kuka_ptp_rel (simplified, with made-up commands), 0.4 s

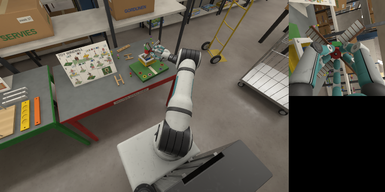R joints 43 69 67 103 77 -70, 758 -331 243, 88 47 -1, 44 -81 38, 29, tips 0 -22 147, 21 -6 146, 15 17 147, -14 19 146, -22 -8 146. Torso joints 734. Base. Camera 6 151 888, 49 -25 -83, -46 -89 0

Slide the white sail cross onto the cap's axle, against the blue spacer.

PTP_REL {A1 -0.53, A2 -2.10, A3 4.36, A4 3.52, A5 -1.95, A6 -2.82}
GRIP(41.9)
SET_thumb({thumb_x 0.0, thumb_y -5.4, thumb_z -0.1})
SET_index({index_x 6.1, index_y -2.0, index_z -0.1})
SET_middle({middle_x 3.2, middle_y 5.5, middle_z 0.2})
SET_ring({ring_x -2.6, ring_y 3.9, ring_z -0.1})
SET_little({little_x -4.2, little_y -1.3, little_z 0.5})
